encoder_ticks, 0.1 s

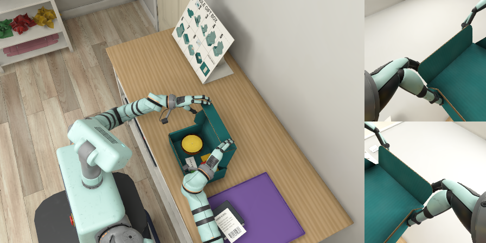R joints 69 53 -52 128 13 -75 99, 559 -43 1085, 79 32 -53, 49 20 85, 78, tips 16 -6 105, 18 84 106, 4 85 105. L joints 35 38 -2 128 44 -53 34, 566 171 1086, 76 -37 -53, -48 23 -85, 79, tips 15 6 104, 18 -85 105, 3 -85 105. Torso joints 194. Base. Camera 161 -500 2202, 23 49 -84, 91 -41 1
2838,2645,1454,3509,2199,1198,3178,78,16,-6,105,18,84,106,4,85,105,2450,2482,2026,3499,2549,1445,2437,79,15,6,104,18,-85,105,3,-85,105,194,0,0,2048

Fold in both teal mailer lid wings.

2838,2644,1454,3508,2197,1197,3179,76,16,-4,106,18,84,106,4,85,105,2450,2480,2026,3498,2548,1446,2438,77,16,4,104,18,-85,105,3,-85,105,194,0,0,2048
